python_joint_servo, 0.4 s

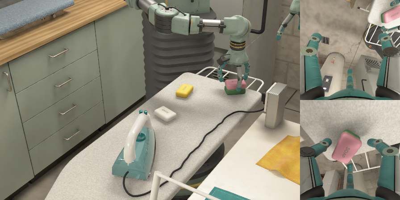R joints 86 -9 -92 66 -126 105 47, 498 136 925, 0 0 -100, -100 8 0, 98, tips 0 -59 147, 48 28 147, -48 28 147. L joints 112 49 -97 78 -123 127 -105, 542 364 1123, 0 0 -100, 0 -100 0, 142, tips 0 82 147, 71 -41 147, -71 -41 147. Torso joints 380. Camera 1985 -434 1799, -85 12 -52, 17 99 -4
right.servo_j([1.507, -0.162, -1.612, 1.158, -2.201, 1.832, 0.829])
right.gripper.move(0.098)
right.move_thumb(0.000, -0.059, 0.147)
right.move_index(0.048, 0.028, 0.147)
right.move_middle(-0.048, 0.028, 0.147)
left.servo_j([1.949, 0.848, -1.693, 1.364, -2.153, 2.223, -1.838])
left.gripper.move(0.142)
left.move_thumb(0.000, 0.082, 0.147)
left.move_index(0.071, -0.041, 0.147)
left.move_middle(-0.071, -0.041, 0.147)
torso.move(0.380)

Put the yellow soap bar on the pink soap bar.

right.servo_j([1.524, -0.146, -1.607, 1.184, -2.193, 1.846, 0.827])
right.gripper.move(0.100)
right.move_index(0.050, 0.029, 0.147)
right.move_middle(-0.050, 0.029, 0.147)
